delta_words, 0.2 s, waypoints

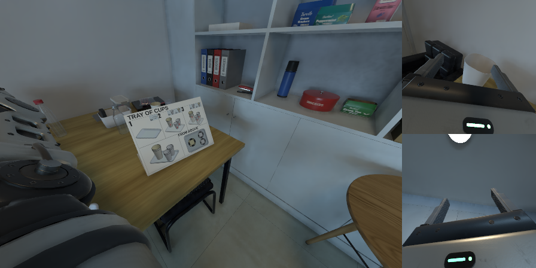R 360 -365 -317, 15 -97 16, 37 -10 -92, 97. L -849 87 423, -97 9 22, 22 0 98, 110. Base. Head 38 35. Camera 537, 0 57 82, 100 0 0

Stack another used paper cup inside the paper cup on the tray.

R right 3 away 4 tipaway 0 L right 2 away 3 tipaway 0 B527500500
